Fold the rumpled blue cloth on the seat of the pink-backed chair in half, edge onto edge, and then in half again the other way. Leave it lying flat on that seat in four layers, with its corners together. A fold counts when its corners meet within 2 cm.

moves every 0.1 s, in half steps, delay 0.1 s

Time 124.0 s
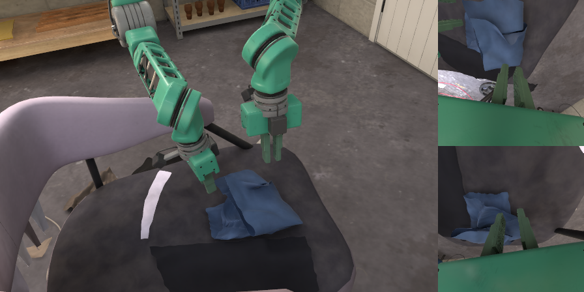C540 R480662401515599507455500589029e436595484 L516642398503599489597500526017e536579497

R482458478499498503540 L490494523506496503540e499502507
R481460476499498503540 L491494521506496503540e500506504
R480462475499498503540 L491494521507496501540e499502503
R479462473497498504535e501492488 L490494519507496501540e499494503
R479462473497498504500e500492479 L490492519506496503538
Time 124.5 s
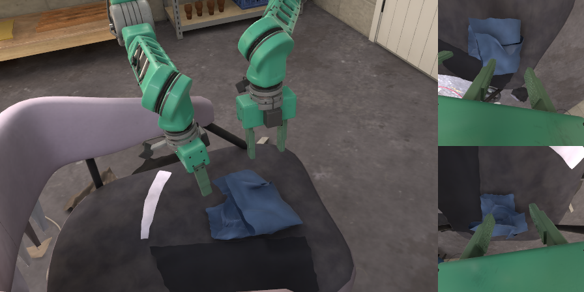C540 R475651395512599506453500588074e436592480 L513640404502600495596500529062e536580499

R479464477500498504500e502490478 L491494521506496503500
R484468479e501488481 L493494517505496502500
R487478484499498503500e500492487 L493498513
R494488492e500496496 L497500506503500501500
Re499498498
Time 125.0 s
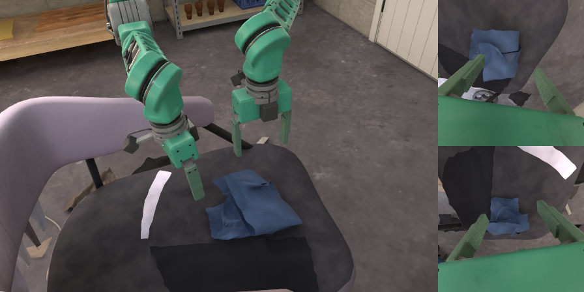C540 R470642389509599505452500587100e436590475 L511639409500600499595500532100e536578500

hold
hold
L498504505500496500460
L500512513500494500460
L501522522499492498460
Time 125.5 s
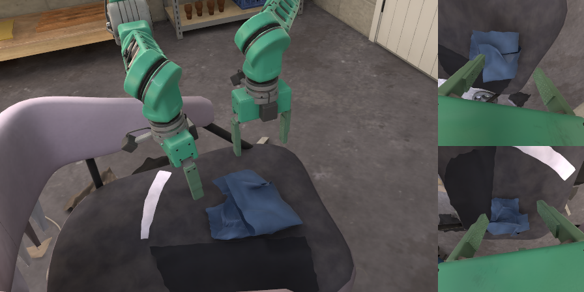C540 R470642388509599505451500587100e436589475 L511640410499600500594500534100e536578501

L502528526499490498500
L501532522500490500460
L500536518500492500460
L499538512500494500460
L498540508500496500460
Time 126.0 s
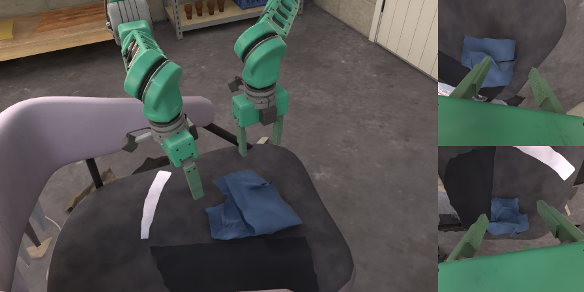C540 R470642389509599505451500587100e436589475 L511647415500600500591500541072e537580506

L498542505500496500460
L497542504500496500460
L497540504500498500460
L497540504500498500464
L497540504
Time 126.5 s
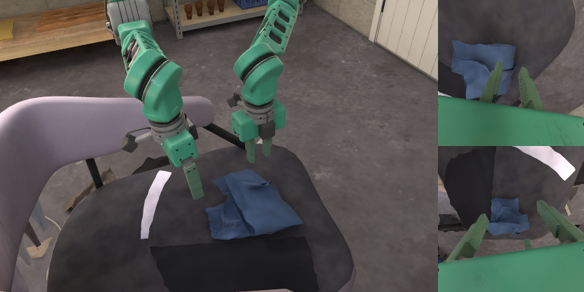C540 R470642389509599505451500587100e436589475 L510658417500600500590499544027e537583506

L497542504500496500500
L496550500
L495558498
L496558500
L498550501
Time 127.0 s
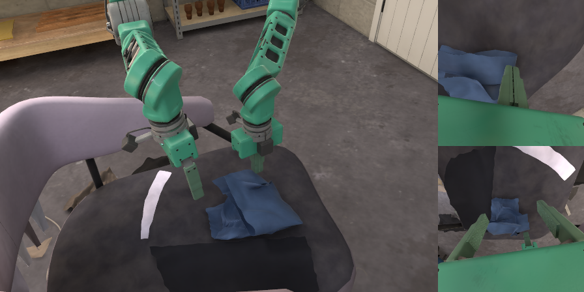C540 R470642389509599505451500587100e436590475 L509673417500600501589499546000e536586503

L500542500
L500536500
L500528500
L501522502
L501514502
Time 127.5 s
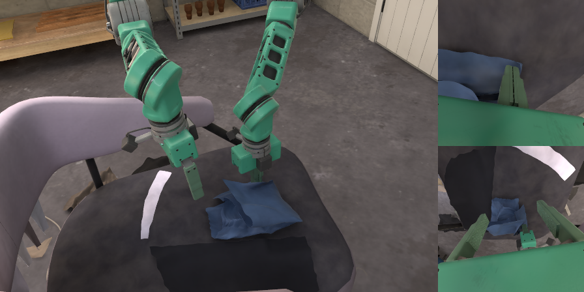C540 R470642389509599505451500587100e436589475 L509682417500600501589499546000e536587502

L503514505
hold
hold
hold
L505508509
L505492509
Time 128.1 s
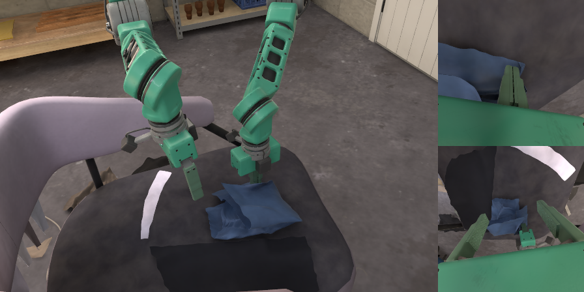C540 R470642388509599505451500587100e436589475 L509682416500600500589500546000e536587501

L505472509
L502452504
L501442497
L509450486
L519466476
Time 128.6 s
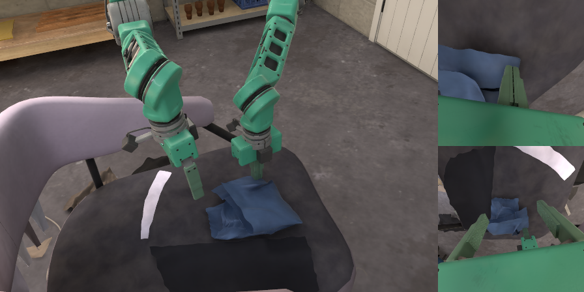C540 R470642389509599505451500587100e436590475 L509674417500600500589500546000e537586504

L522490468
L520514469
L510536481
L503548494
L501546502
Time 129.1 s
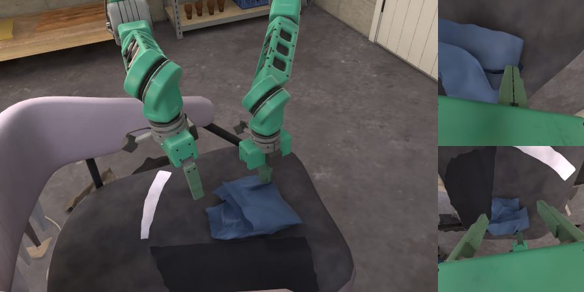C540 R470642388509599505451500587100e436590475 L514673410500600501589499546000e536585498

L501538502
L500528500
L500522500
L499514503
L499512503
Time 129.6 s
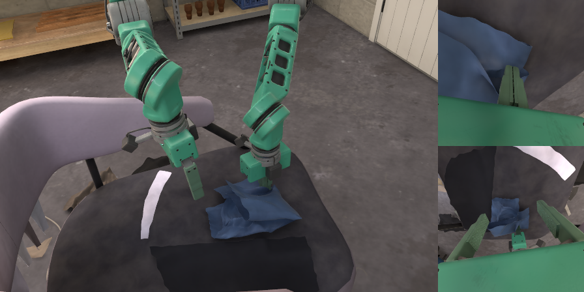C540 R470642389509599505451500587100e436589475 L514682410500600500589500546000e536586496

L499512503
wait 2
L499508503
L499494503
L499476503
L500454500
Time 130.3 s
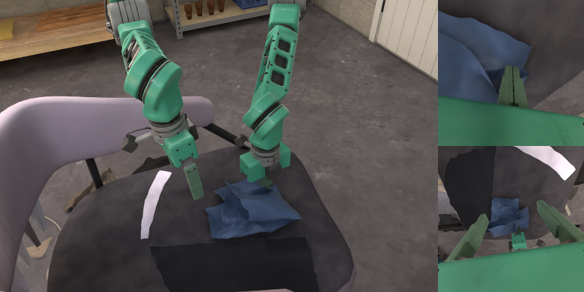C540 R470642388509599505451500587100e436590475 L514681410500600501589499546000e536586497

L500446500
L500462500
hold
hold
hold
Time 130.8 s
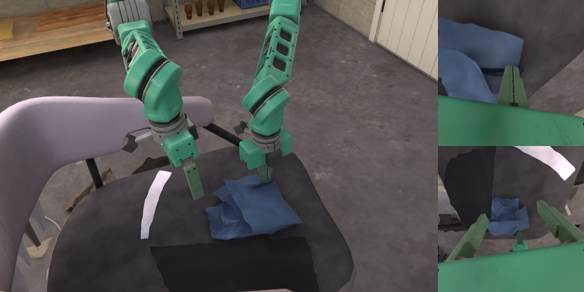C540 R470642389509599505451500587100e436589475 L514672411500600500589500546000e536585499

hold
hold
hold
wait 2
L512470498498502501534
L525444496
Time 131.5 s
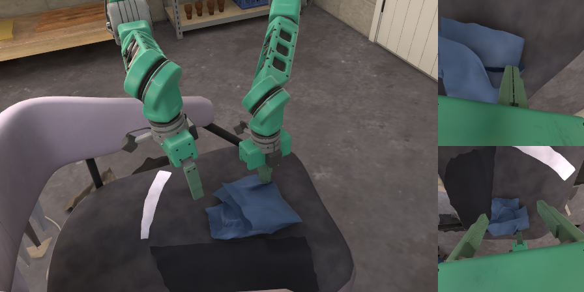C540 R470642389509599505451500587100e436589475 L514672411500600500589500546000e536585499

L532438483498506501500
L532450470500510500500
L529460448497514499500
L527474436496518497500
L524488431496522497500
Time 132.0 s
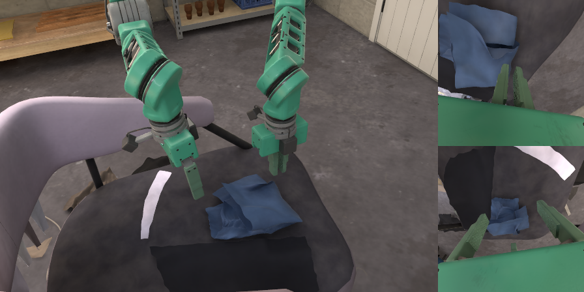C540 R470642389509599505451500587100e436590475 L521659404500600498592501539016e538582497

L519498429495522498500
L510516429494522497500
L500532436494520497500
L492552459495512498500
L490566485e495510478
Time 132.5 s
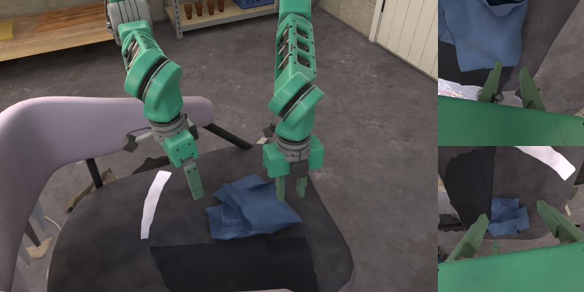C540 R470642389509599505451500587100e436590475 L525661385501600494598500520034e537579481

Re500498500 L491572500e494516485
L492564502
L492552498
L495542498
L496530500
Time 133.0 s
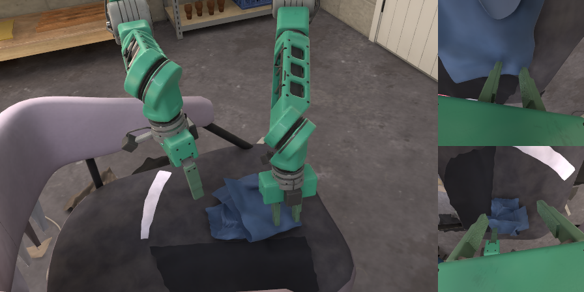C540 R470642389509599505451500587100e436589475 L523677383501600493598500519034e535580475

L497526504
L499522507
L499522512
hold
hold
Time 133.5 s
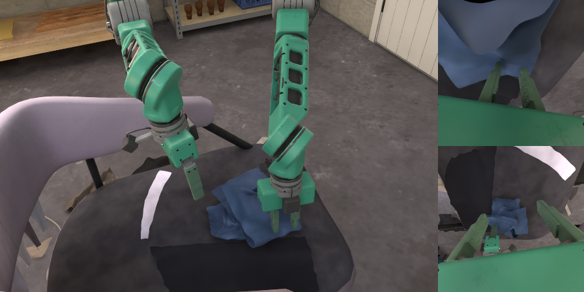C540 R470642388509599505451500587100e436589475 L522680382502600492598500518033e534580473

hold
hold
hold
L499518512
L502502512
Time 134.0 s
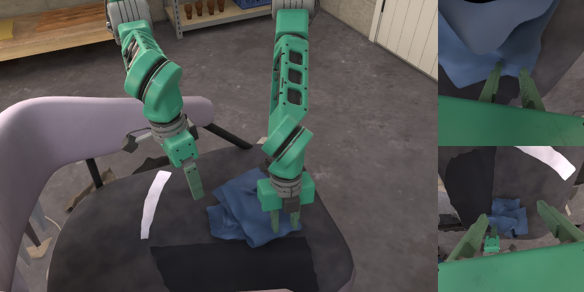C540 R470642388509599505451500587100e436589475 L522680382502600492598500518033e534580473

L502482512
L506460511
L508440507
L506426508
L499416514
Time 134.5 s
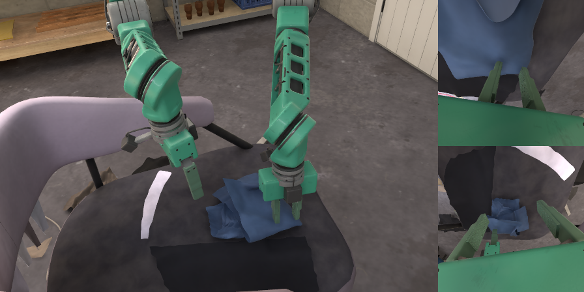C540 R470642389509599505451500587100e436589475 L524670384501600492598500519034e536581480

L487416532505494502500
L478420548508488502500
L472428558508486502500
L467434562508486502500
L467450561507488501500
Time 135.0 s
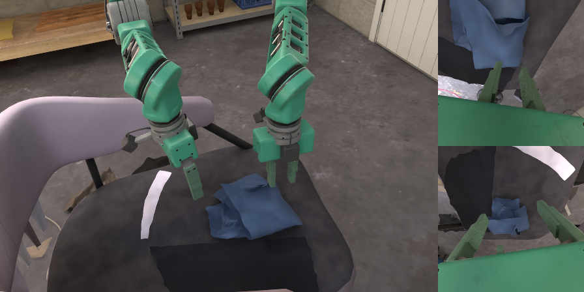C540 R470642389509599505451500587100e436589475 L519649395500600496596501526034e536579491

L469466553507490501500
L478482539
L489490522
L494496510
hold
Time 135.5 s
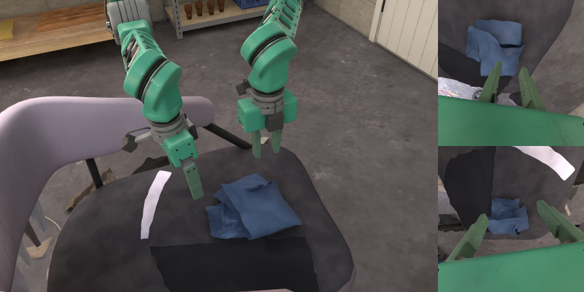C540 R470642389509599505451500587100e436589475 L513642405500600499595500532034e536578497

hold
hold
L506514503501500502466
L513528507499500503500
L520544512498498505500
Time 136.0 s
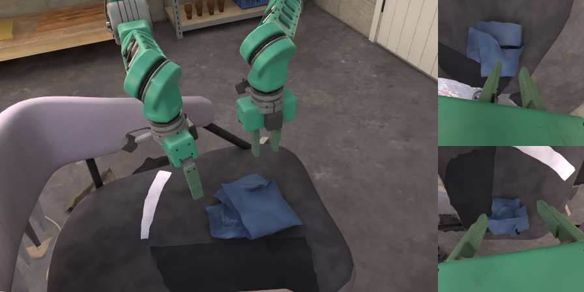C540 R470642389509599505451500587100e436589475 L513643405499600500595501532034e536578497

L523552513497498506500
L523560513497500506500
L519560510498500505500
L514566509
L507566505
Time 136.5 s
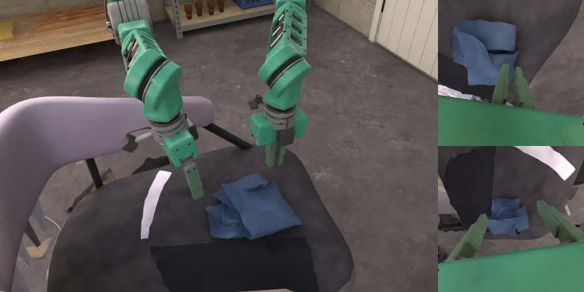C540 R470642389509599505451500587100e436589475 L519659409494600499594506533003e539583502

L502562504498500501500
L498558501
L497556499
L496552497
L495546498
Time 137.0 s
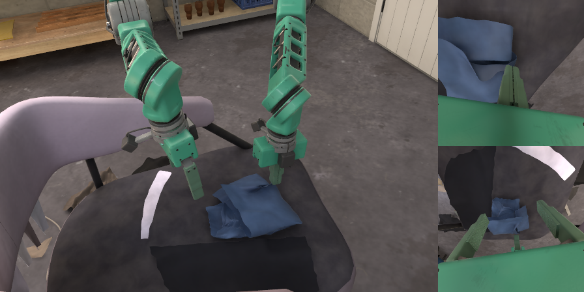C540 R470642389509599505451500587100e436589475 L519674409493600498594507533000e538586500

L496538500
L497528499
L500520500
L501518506
hold
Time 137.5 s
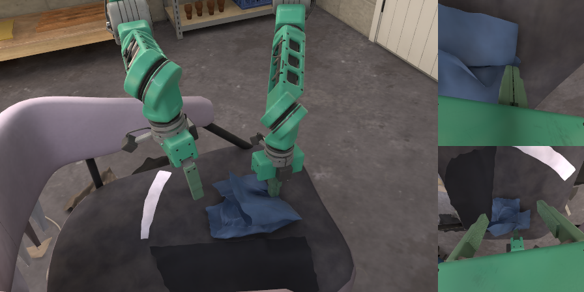C540 R470642388509599505451500587100e436589475 L519682408493600498594507532000e538587498

hold
hold
hold
L501508506
L501494506
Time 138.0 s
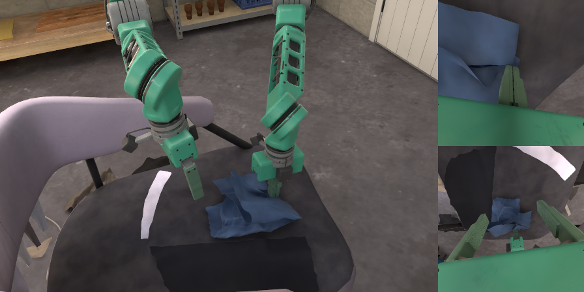C540 R470642388509599505451500587100e436589475 L519682408493600497594507532000e538587498

L501474506
L503454505
L506440503
L506426499
L505418493
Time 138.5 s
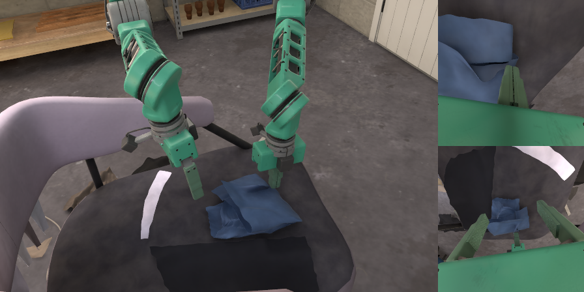C540 R470642389509599505451500587100e436589475 L519674409493600498594507532000e539586501

L499422476500504491500
L496438466499506485500
L492462472499504489500
L496486488500502496500
hold
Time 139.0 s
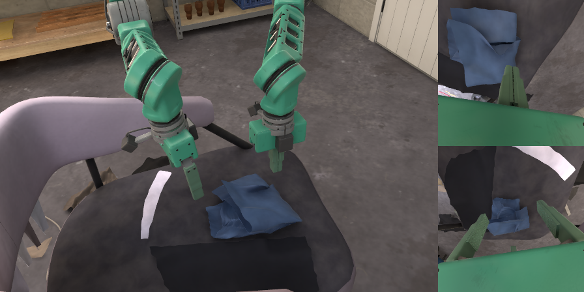C540 R470642388509599505451500587100e436589475 L519656404500600496595501530000e537582498

hold
hold
hold
hold
hold
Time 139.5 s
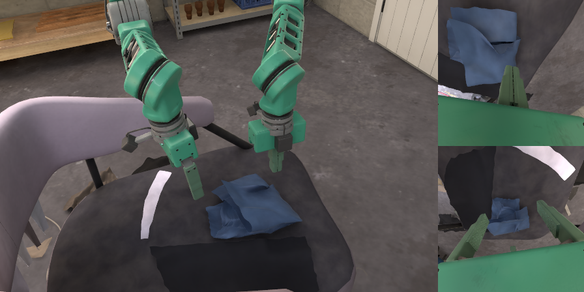C540 R470642389509599505451500587100e436589475 L519656404501600497596500529000e537582498

hold
L492496472496502497534
L486492444491506496500
L481488431489506497500
L482492432489506497500
L484500436489506497500
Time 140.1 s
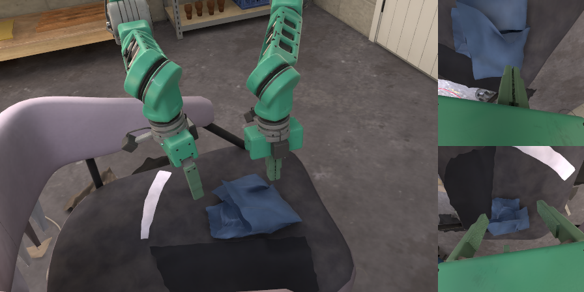C540 R470642388509599505451500587100e436589475 L517655394503600492596500527005e535580491

L485508438489504497500
L484518440490504498500
L486528444490504498500
L491540466493502499500
L496550488
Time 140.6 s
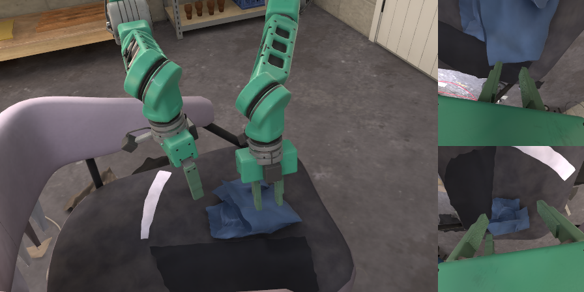C540 R470642388509599505451500587100e436589475 L513658378505599483597499522034e532578479

L496554502
L492552502
L490552498
L492554498
L494546497
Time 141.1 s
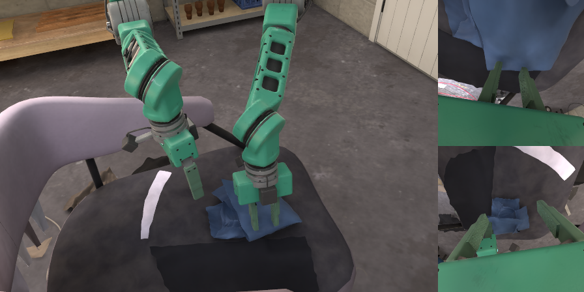C540 R470642389509599505451500587100e436589475 L511673376505598482597499522034e529578473

L495538498
L497530499
L498526501
L498524505
hold
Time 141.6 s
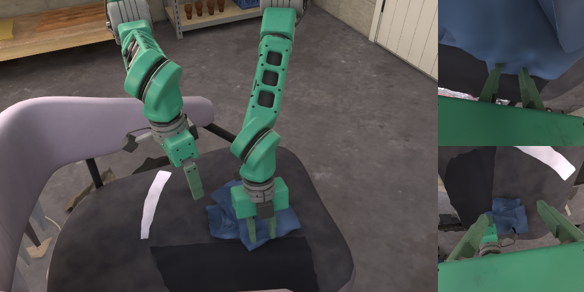C540 R470642388509599505451500587100e436589475 L509680375505598481598499522033e528577469

hold
hold
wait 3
L503514510
L504498512
L506478511
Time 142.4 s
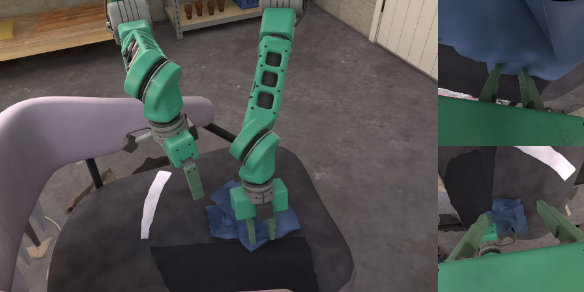C540 R470642388509599505451500587100e436589475 L509680374505598481598499522033e528577469

L509456509
L511442508
L509436504
L506436508
L509432520505498502500e510504528
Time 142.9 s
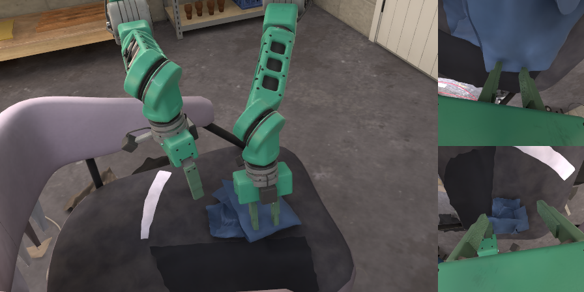C540 R470642389509599505451500587100e436589475 L511669377505598482598500522034e531578476

L513432538513496502500
L512434557515494503500
L508436570515494503500
L504446577515494503500
L500456577515492503500
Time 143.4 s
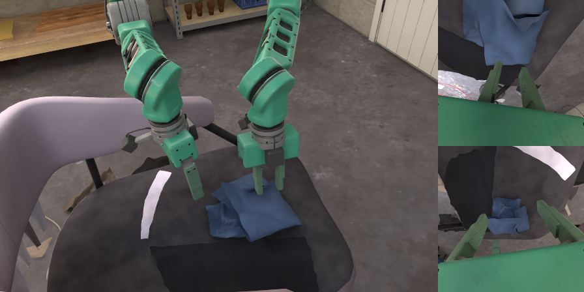C540 R470642388509599505451500587100e436589475 L514651388503599490597500526034e534579486

L497468567514490504500
L495476555511492503500
L494486540507494501500
L495494525504498500500
hold
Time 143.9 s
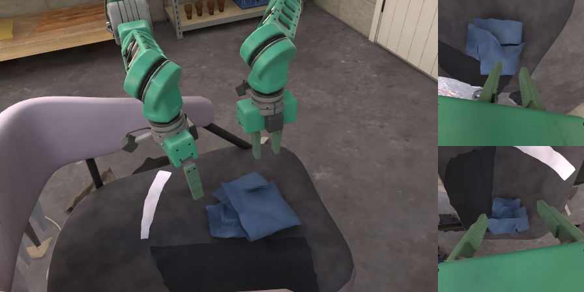C540 R470642389509599505451500587100e436589475 L513642404500600499595500532034e536578497

hold
hold
L500500500
hold
L499502503
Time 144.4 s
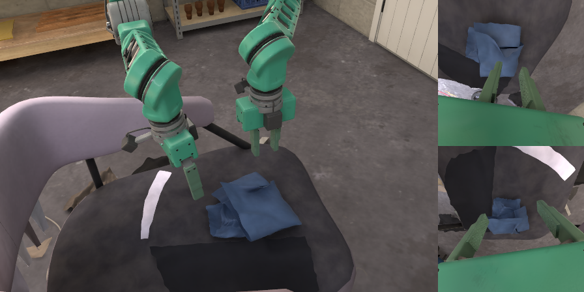C540 R470642389509599505451500587100e436589475 L513642406500600500595500532034e536577497

hold
L501500502
hold
hold
R507502501500502500460 L512498505
R517502502498502501460 L524496512
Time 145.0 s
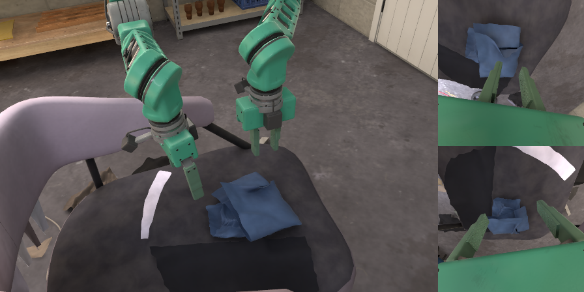C540 R470642389509599505452500587100e436589475 L513642406500600500595500532034e536578498

R530504505499502503460 L540494520
R537508505499504503500 L549492524
R543510504497506504460 L552492525499500503500
R548514506497506504461 L546492523
R552518509497504504500 L537496519498500505500
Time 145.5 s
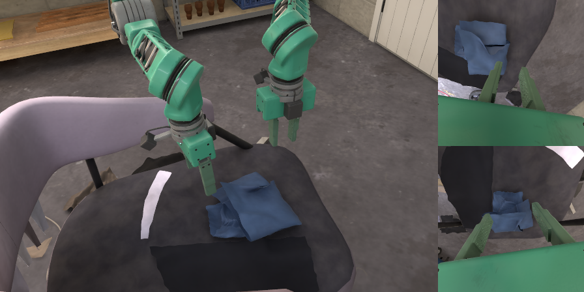C540 R479644390507600503455500589076e439589475 L524640412499600500595501532034e539578504

R553522510499504503500 L528496515498500508500
R554522508499506503500 L525496514497500511500
R549526508499506503500 L523496513498500508500
R542534507 L519496510498500508500
R533544507498502501500 L514496509498500508500
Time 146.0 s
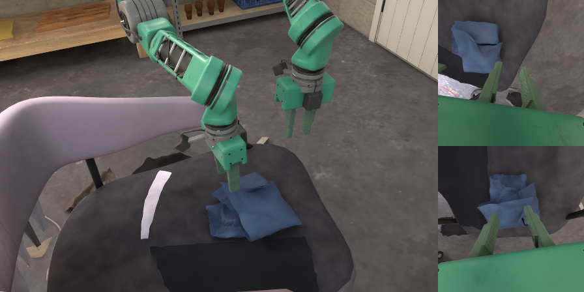C540 R494651392504600502459499591050e446587474 L532639416491600497594510532034e542579513

R521552505 L510498506498500505500
R514556504 L506500506498500505500
R505552502
R502542499
R497538499500494500500 L500500500
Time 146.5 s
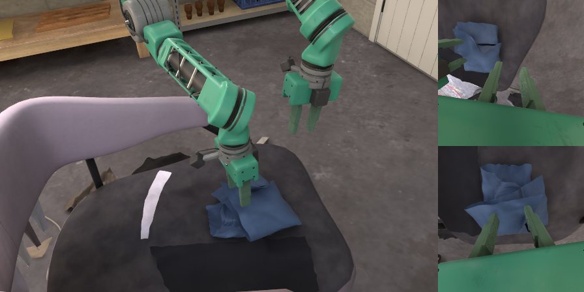C540 R498665393503600502460500592050e448587472 L534638417487599495594514532034e542579515

R495536498500490500500
R491532496499486498500
R488530495499484498500
R490526494500482500500
R490524494498482501500
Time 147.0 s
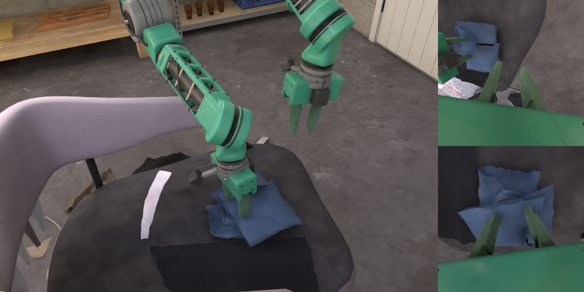C540 R496673392503600502449500586050e448586471 L534639417487599495594514532034e542579515

R493524495498484501500
R494522497500488500500
R495522498500492500500 L500500500
R492526502
R495524503
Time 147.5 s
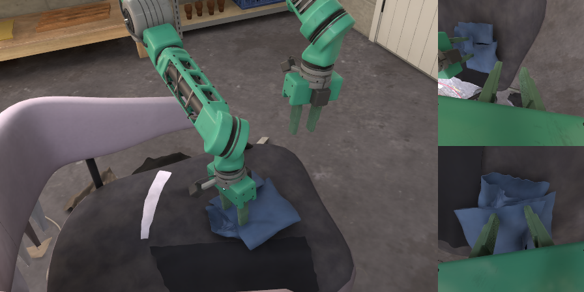C540 R494678391503600502439500580050e449585468 L534638417487599495594514532034e542579515

R496518502
R497516504
R496516505
hold
hold
hold
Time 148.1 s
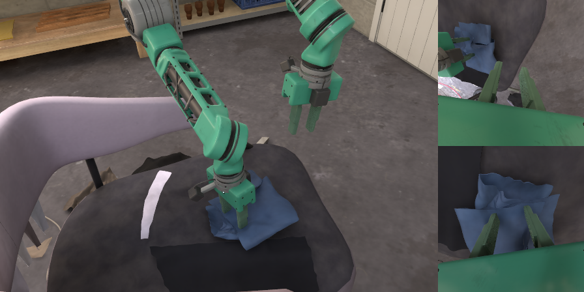C540 R494680390504600501440501580049e449584467 L534639417487599495594514532034e542579515

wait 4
R497512506
R497500506
R497484506
R497466504
R501452502
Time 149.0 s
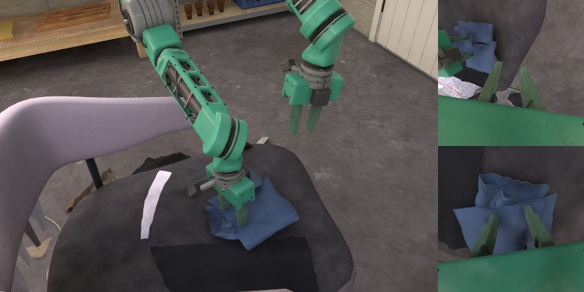C540 R494677391503600502440500580050e449585469 L534638417487599495594514532034e542579514

R503444501
R505438502
R498436501502504499500
R487434498502506499500
R466434495501508502500
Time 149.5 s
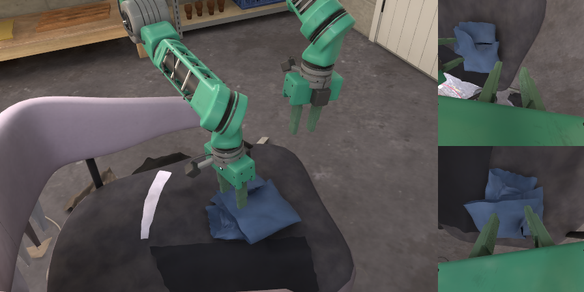C540 R494661391504600502441501581050e447587472 L534638417487599495594514532034e542579514

R449436493501510502500
R435446493500512500500
R430454492500512500500
R431468494503510501500
R440478493503508501500
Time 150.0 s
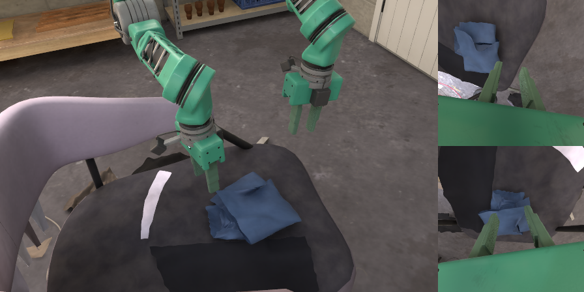C540 R479646390504600501449501586050e441589476 L534638417487599495594514532034e542579514

R456488494
R474496498
R488500499
hold
hold
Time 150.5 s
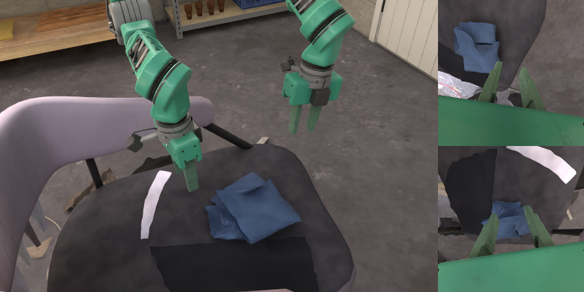C540 R470644389504600502451500587050e437590476 L534638417487599495594514532034e542579515

R495498498 L487502493501504497536
R489498497 L473504487500508496500
R482496491501500497500 L457506478501512493500
R479494491502500495500 L445510473502516490500
R477494490502500495500 L439510467501518488500
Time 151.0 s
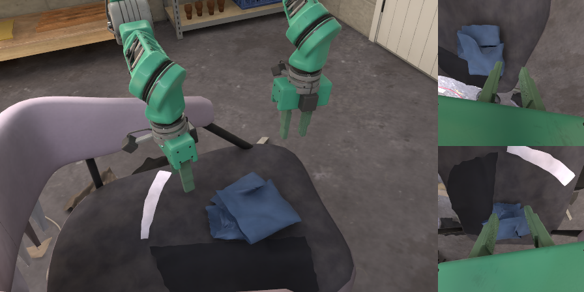C540 R468643388505600503451500587050e436590476 L527640414491600497596510525034e541579511

R477494490503498496500 L438510469501520488500
R477494492503498496500 L441510470499520489500
R479494491502498495500 L441516470500518491500
R477496492 L444524471499516494500
R477496492502498499500 L445532473497518499500
